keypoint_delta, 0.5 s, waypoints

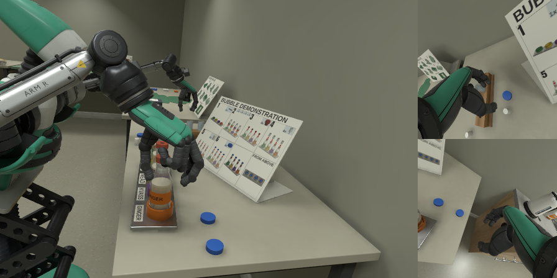R -48 213 437, 0 100 0, 100 0 3, 47, tips 15 15 124, 24 78 125, 6 78 125, -10 40 66, -21 39 59. L -71 249 1222, -1 100 -1, -76 -1 -65, 48, tips 15 -15 124, 24 -78 125, 7 -78 125, -10 -40 66, -22 -39 60. Base. Camera 1231, 4 30 95, 99 -12 0

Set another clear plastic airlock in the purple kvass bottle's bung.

R500499500495501500504501500t500499500i500501500m500501500r500500500l500500499 L513555625524501491480499515t500500500i500501500r500500500l500500500 B500500500
